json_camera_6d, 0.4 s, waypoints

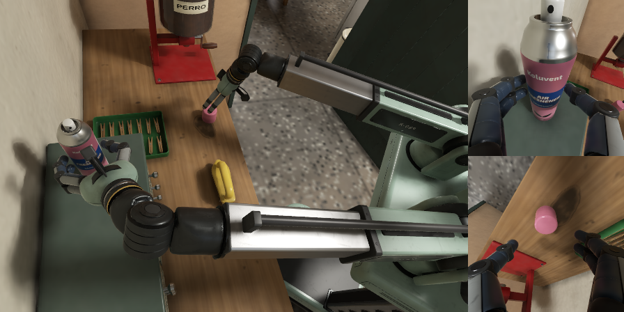R -65 -205 967, -45 29 85, -50 71 -51, 89, tips 0 -54 145, 12 52 147, -12 53 147. L -280 -2 514, -67 -42 61, 73 -53 44, 58, tips 0 37 145, 12 -38 147, -12 -38 146. Camera 857, 17 -49 -85
{"right": {"position": [-0.065, -0.205, 0.967], "rotation": [0.744, 0.646, 0.171, -0.496, 0.706, -0.506], "gripper": 0.089, "thumb": [0.000, -0.054, 0.145], "index": [0.012, 0.052, 0.147], "middle": [-0.012, 0.053, 0.147]}, "left": {"position": [-0.280, -0.002, 0.514], "rotation": [-0.136, -0.741, -0.657, 0.727, -0.526, 0.443], "gripper": 0.058, "thumb": [0.000, 0.037, 0.145], "index": [0.012, -0.038, 0.147], "middle": [-0.012, -0.038, 0.146]}}

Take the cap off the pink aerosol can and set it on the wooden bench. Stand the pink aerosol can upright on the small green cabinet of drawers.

{"right": {"position": [-0.065, -0.206, 0.967], "rotation": [0.740, 0.651, 0.168, -0.502, 0.701, -0.506], "gripper": 0.090, "thumb": [0.000, -0.054, 0.145], "index": [0.012, 0.053, 0.147], "middle": [-0.012, 0.053, 0.147]}, "left": {"position": [-0.247, 0.017, 0.486], "rotation": [-0.132, -0.743, -0.656, 0.729, -0.521, 0.444], "gripper": 0.090, "thumb": [0.000, 0.054, 0.145], "index": [0.012, -0.053, 0.147], "middle": [-0.012, -0.053, 0.146]}}
